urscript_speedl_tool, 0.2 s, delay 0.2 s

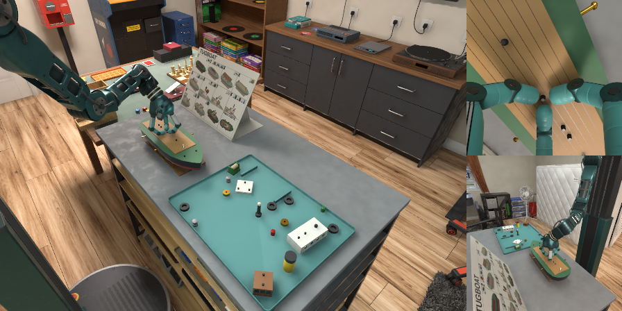R -268 667 978, 5 100 -5, -93 7 36, 14, tips 0 -16 137, 13 8 137, -13 8 136. Base. Camera 1586, 0 63 78, 100 0 0

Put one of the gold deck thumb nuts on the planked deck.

speedl(in_tool([0.001, -0.005, -0.067, 0.00, 0.00, 0.00]), a=5)
rq_move(229)
set_thumb([0.000, 0.000, 0.000])
set_index([0.000, 0.000, 0.000])
set_middle([0.000, 0.000, 0.000])
set_base([0.000, 0.000, 0.00])
